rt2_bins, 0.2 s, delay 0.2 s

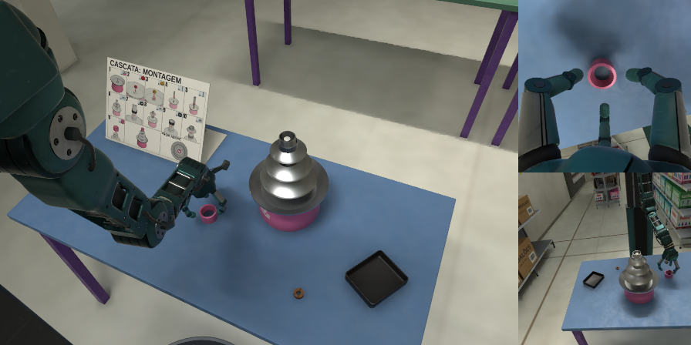R 458 106 785, -1 -1 -100, -86 -51 1, 73, tips 0 -45 152, 39 22 152, -39 23 152. Camera -120 -413 1781, 57 32 -75, 42 -91 -7

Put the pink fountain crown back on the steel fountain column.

0 129 129 128 128 128 128 128 128 128 128 128 128 128 128 128 128
